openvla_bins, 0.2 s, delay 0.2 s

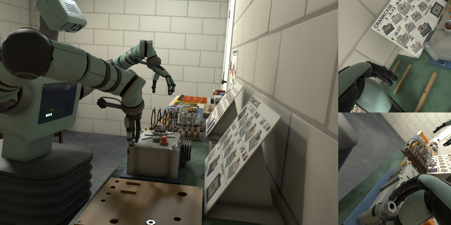R -114 86 930, -6 98 17, 14 -16 98, 29, tips 13 19 104, 18 60 105, 4 60 105. L -30 -90 1293, -5 98 18, -89 -13 44, 66, tips 13 0 105, 20 -79 106, 5 -78 105. Camera 1241, 6 -98 -18

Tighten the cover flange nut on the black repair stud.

127 128 128 133 53 113 90 128 128 128 128 128 128 128 128 128 128 128 129 128 128 128 210 128 128 128 128 128 128 128 128 128
